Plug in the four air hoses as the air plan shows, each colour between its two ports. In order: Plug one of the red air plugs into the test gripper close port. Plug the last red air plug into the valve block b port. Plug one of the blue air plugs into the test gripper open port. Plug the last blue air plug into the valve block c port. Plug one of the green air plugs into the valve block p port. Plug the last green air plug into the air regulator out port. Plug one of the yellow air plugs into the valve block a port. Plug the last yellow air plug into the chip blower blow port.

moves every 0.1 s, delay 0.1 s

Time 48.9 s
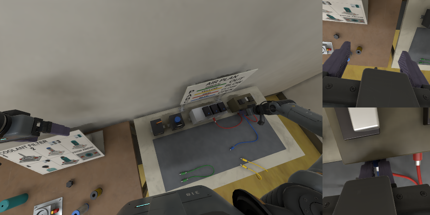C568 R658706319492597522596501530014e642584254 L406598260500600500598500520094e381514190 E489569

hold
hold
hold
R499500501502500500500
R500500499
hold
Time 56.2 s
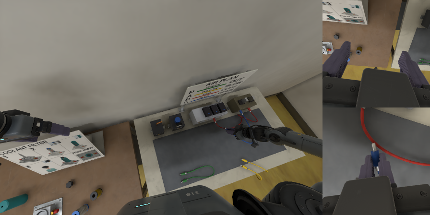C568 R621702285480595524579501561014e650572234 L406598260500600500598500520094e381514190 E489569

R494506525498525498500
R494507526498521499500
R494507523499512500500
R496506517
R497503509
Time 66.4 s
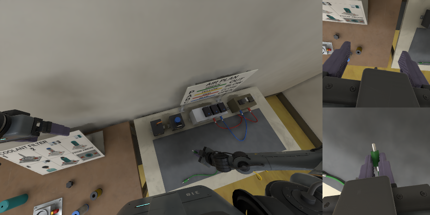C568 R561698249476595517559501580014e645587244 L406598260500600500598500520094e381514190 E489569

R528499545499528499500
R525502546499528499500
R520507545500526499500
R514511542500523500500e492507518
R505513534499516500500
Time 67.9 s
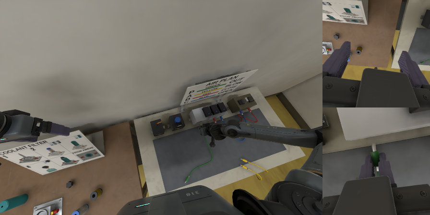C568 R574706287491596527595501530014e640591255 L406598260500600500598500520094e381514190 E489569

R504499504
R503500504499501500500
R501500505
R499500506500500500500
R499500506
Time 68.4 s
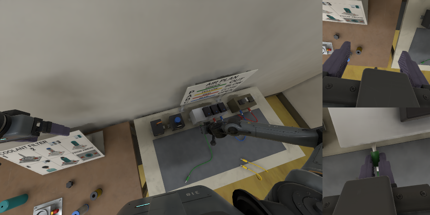C568 R575706290491596526596501529014e639591256 L406598260500600500598500520094e381514190 E489569

R499500506
R499500506
R499499506
R499500507
R498500509
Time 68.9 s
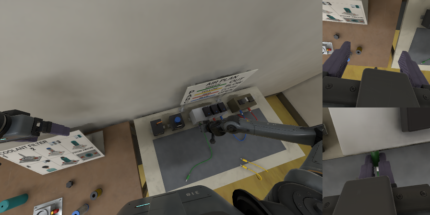C568 R574706292491596526596501530014e638591257 L406598260500600500598500520094e381514190 E489569

R498500508
R498500509
R498501511
R497501513
R497500513
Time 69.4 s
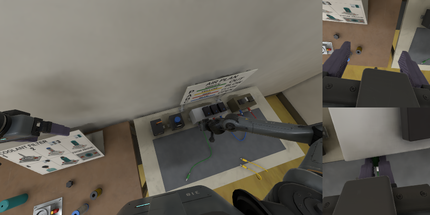C568 R573706294491596525595501530014e638592259 L406598260500600500598500520094e381514190 E489569

R499500502500500500500
R500500502501500500500
hold
hold
hold
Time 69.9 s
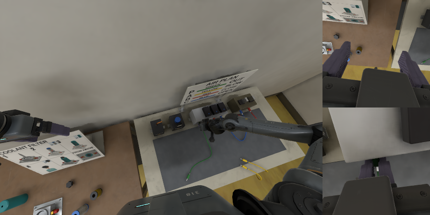C568 R573706293491596525595501530014e638592258 L406598260500600500598500520094e381514190 E489569

hold
R501501501501501500500
R502501500
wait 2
R502501499500500500517
hold
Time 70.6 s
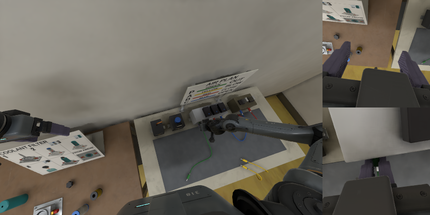C568 R573706293491596526596501530014e638592257 L406598260500600500598500520094e381514190 E489569

hold
hold
hold
R500500500
R500497499
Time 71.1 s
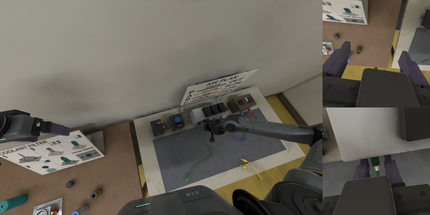C568 R574706293491596526596501529031e638592257 L406598260500600500598500520094e381514190 E489569

R501486493
R501476485501498500500
R495476473501489500500
R488482464500479500500
R485490463500473500500
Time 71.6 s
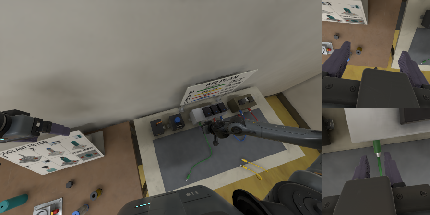C568 R573697284488596525591501541031e643585250 L406598260500600500598500520094e381514190 E489569

R486496465500470500500
R487500465500469501500
R486502466501469501500
R486501466501470501500
R487500466500470501500
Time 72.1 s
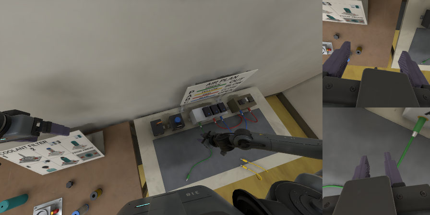C568 R565696264475596515554501584031e645584246 L406598260500600500598500520094e381514190 E489569

R487499466500469501500
R487500465500469500500
R486501465500470500500
R486501465500470501500e495509510
R487500466500469501500
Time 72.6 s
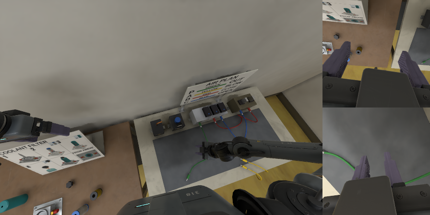C568 R557696243470595497492501600031e644588248 L406598260500600500598500520094e381514190 E489569

R489499467500469501500
R490501466499470501500
R490503466499470500500
R489504467500470500500
R489506467500471500500
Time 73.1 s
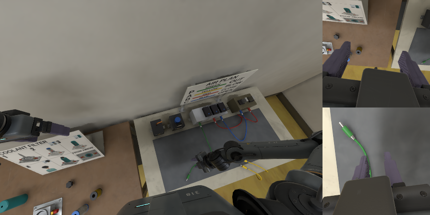C568 R552696226475595482442501582031e637598255 L406598260500600500598500520094e381514190 E489569

R491510467499473500500
R491513469499477500500e473530517
R492514474500485500500e477525511
R493512481500493500500
R496507489
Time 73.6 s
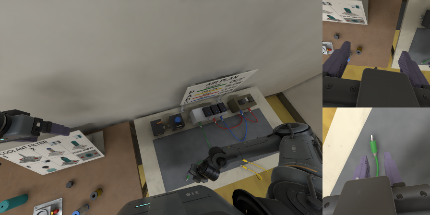C568 R547703210484595472415501552031e625613262 L406598260500600500598500520094e381514190 E489569

hold
R501500500500500500500
hold
hold
R500510500496501502500
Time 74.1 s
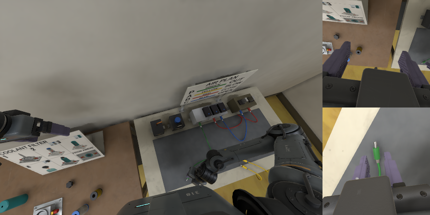C568 R547704208484595472414501551031e624613262 L406598260500600500598500520094e381514190 E489569

R500520500492503505500
R500522501493504505500
R500519500495503503500
R500515499
R500511500
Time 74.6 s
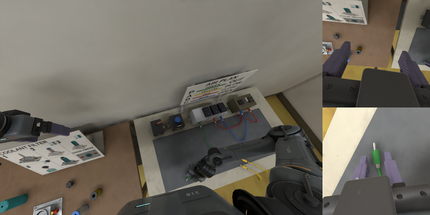C568 R547714208477590463416501555031e625614260 L406598260500600500598500520094e381514190 E489569

R500506500
R499502500500500501500
R500501500
R500501500500500500470
hold
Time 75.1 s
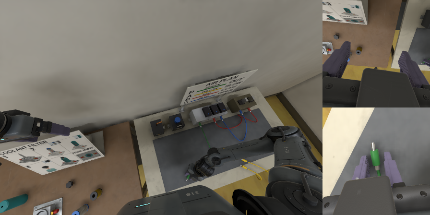C568 R547716208476590463416501555031e625615260 L406598260500600500598500520094e381514190 E489569

hold
hold
hold
hold
hold
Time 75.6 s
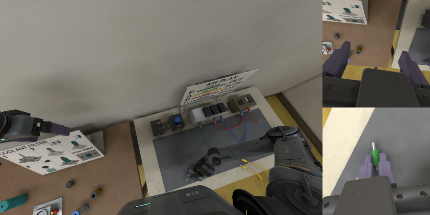C568 R547716208477590463416501555013e625615260 L406598260500600500598500520094e381514190 E489569

hold
R498486501500502500500
R498473504500506500500
R497472512501516499500
R494478521501525498500
R492485525501529499500e515484490
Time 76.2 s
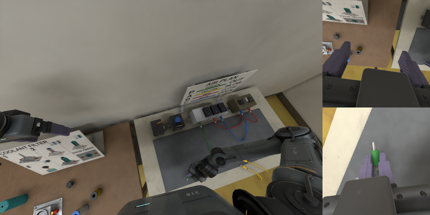C568 R546706212472591469428501569013e632607256 L406598260500600500598500520094e381514190 E489569

R493491526502530499500e512487490
R495495527502530498500
R495498528501530498500
R494499529501530498500
R495499529501529498500
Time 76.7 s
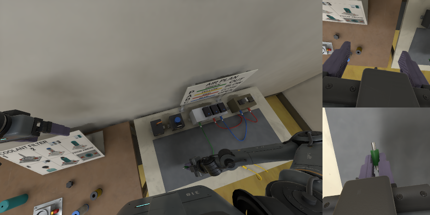C568 R542702227463592490477501597013e636604252 L406598260500600500598500520094e381514190 E489569

R495500529500529498500
R496501528500530498500
R496501527500530498500
R496500527499529498500e492509506
R495500527499529498500e490510509
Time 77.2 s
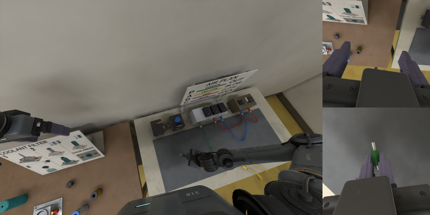C568 R539702242467594510534501594013e634607253 L406598260500600500598500520094e381514190 E489569

R495501527499530498500
R495502526499530498500
R496502526499530498500
R496502526498529498500
R497503526498529499500
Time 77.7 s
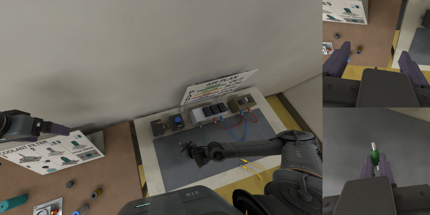C568 R536703257481595524580501560013e627616255 L406598260500600500598500520094e381514190 E489569

R497505528498525499500e480525499
R496507528498519499500
R495507525499511499500
R495507517
R497503509
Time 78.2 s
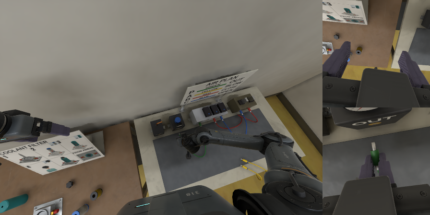C568 R534706271491596526596501530013e618626255 L406598260500600500598500520094e381514190 E489569

hold
R500500500
hold
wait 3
R500500501
R501499503
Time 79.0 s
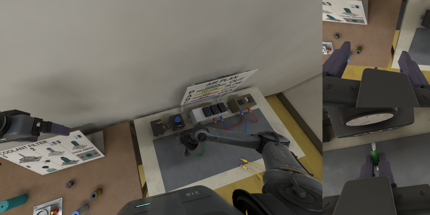C568 R533706273491596526595501530013e618626256 L406598260500600500598500520094e381514190 E489569

R502499505
R503499506499501500500
R503500506
R501500505
R499500505
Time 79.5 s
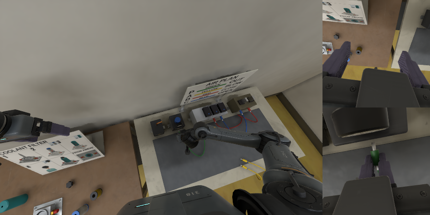C568 R534706276491596525596501529013e618625256 L406598260500600500598500520094e381514190 E489569

R498500506
R498500506
R498500505
R498500506
R498500507
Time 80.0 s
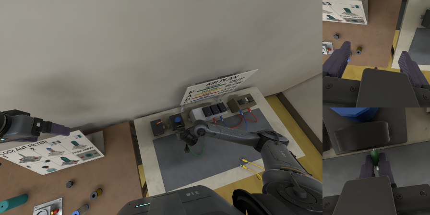C568 R533706278491596525596501529013e616626257 L406598260500600500598500520094e381514190 E489569

R498500508
R498500508
R497500510
R497499511
R496499513
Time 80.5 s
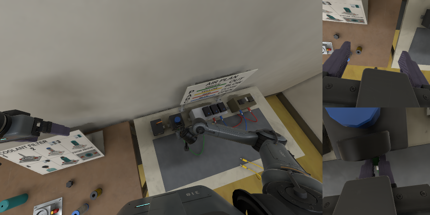C568 R533706280492597524596501529014e615626258 L406598260500600500598500520094e381514190 E489569

R496499515
R496499514
R499499503501500500500
hold
hold
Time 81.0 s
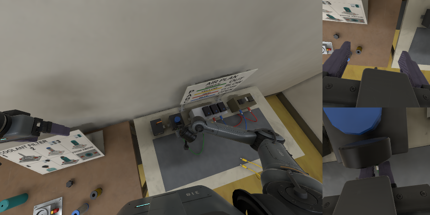C568 R533706281492597523596501530013e614627258 L406598260500600500598500520094e381514190 E489569

hold
hold
hold
R500499501502501501500
R500499499
hold
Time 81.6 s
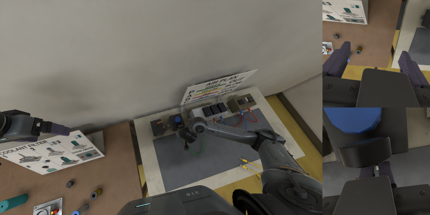C568 R533706281491597524596501529013e615626258 L406598260500600500598500520094e381514190 E489569

R500499499501500500500
hold
hold
R500499499500500500518
hold
hold
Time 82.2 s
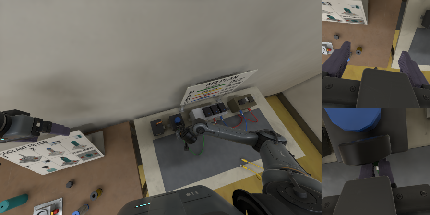C568 R533706280492596525596501529013e616626257 L406598260500600500598500520094e381514190 E489569

hold
hold
hold
R501498499
R504488494
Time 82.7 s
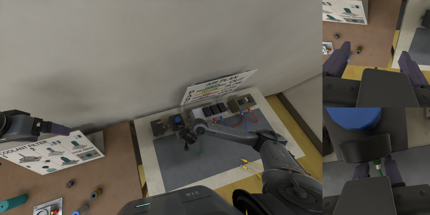C568 R533706280491596525596501529031e616626257 L406598260500600500598500520094e381514190 E489569

R509478488500499500500
R521478483500498500500
R534483479500496500500
R543491479500493500500
R546498480500490500500
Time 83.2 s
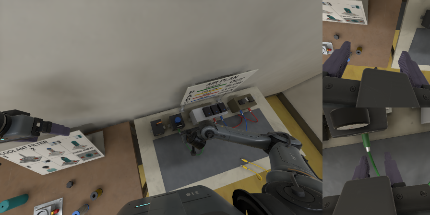C568 R544696272490596525594501534031e631614250 L406598260500600500598500520094e381514190 E489569

R546500482501488501500
R547500483501488501500
R549499484501488501500
R548498484502488501500
R548498482502488501500
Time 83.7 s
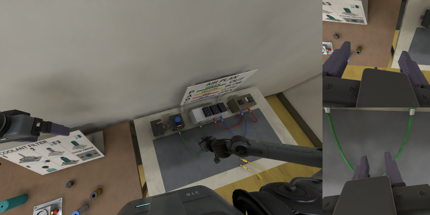C568 R574696261483596523583501555031e648581238 L406598260500600500598500520094e381514190 E489569

R548500481501488501500
R547502481501488500500
R547502481501488500500
R547500481500489501500
R547498481500489501500
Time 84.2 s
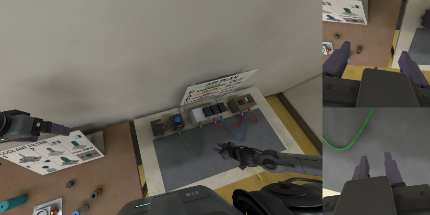C568 R598696252478595520570501572031e649561236 L406598260500600500598500520094e381514190 E489569

R547498482501489500500e498481496
R547499483501488500500
R547501483500488501500
R547503482500489501500
R546506481500490500500
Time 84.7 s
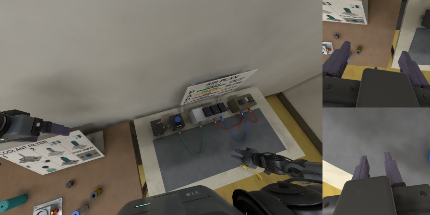C568 R624695242472595516552501585031e648554235 L406598260500600500598500520094e381514190 E489569

R542509482500490500500
R537513485500492500500
R531515488500495500500
R524514491
R518511493
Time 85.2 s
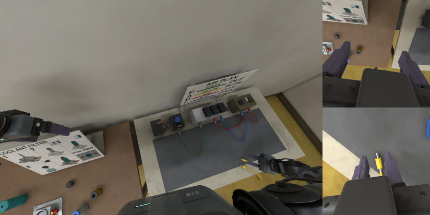C568 R645701234470595512539501592031e649562235 L406598260500600500598500520094e381514190 E489569

R509507496500500500500
hold
R500500501
hold
hold
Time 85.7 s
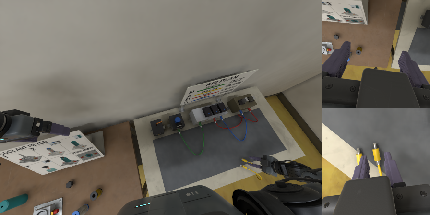C568 R649704233470595511539501592031e649564235 L406598260500600500598500520094e381514190 E489569

hold
R500511499500500499500
R500521498500499497500
R499523498
R501520498499500498500
